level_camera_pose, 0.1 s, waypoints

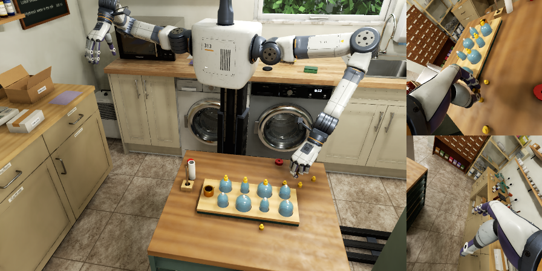R -427 384 1196, 0 100 0, -42 0 -91, 96, tips 15 -12 123, 21 106 124, 4 106 125, -13 107 122, -28 104 102. L 354 753 855, 0 100 0, 78 0 62, 7, tips 15 -34 124, 25 -55 125, 7 -58 125, -10 -40 60, -21 -40 54. Base. Camera 818, -1 55 83, 100 2 0
R393596549500600500458500409096t500500500i500500500m500500500r500500500l500500500 L589688464500600500578500562007t500500500i500500500m500500500r500500500l500500500 B500500500

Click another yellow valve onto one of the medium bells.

L585685459500600500579500562000t501489496i497506499m499505498r500499498l500499497
